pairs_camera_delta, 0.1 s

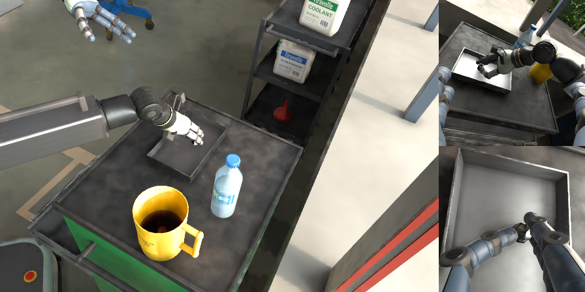R -83 -30 985, 34 28 90, 91 14 -39, 10, tips 0 -3 140, 12 22 157, -12 26 157. L -277 -281 862, 68 74 -5, -39 29 -88, 126, tips 0 75 145, 12 -74 147, -12 -74 147. Camera 1720, 10 -65 -75

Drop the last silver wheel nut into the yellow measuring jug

R: position x=+1 y=-11 z=-14 grip=-10 thumb thumb_x=+0 thumb_y=+3 thumb_z=-2 index index_x=+3 index_y=-4 index_z=+0 middle middle_x=-3 middle_y=-7 middle_z=-1 | L: rotation rx=+0.1 ry=+0.0 rz=+0.0
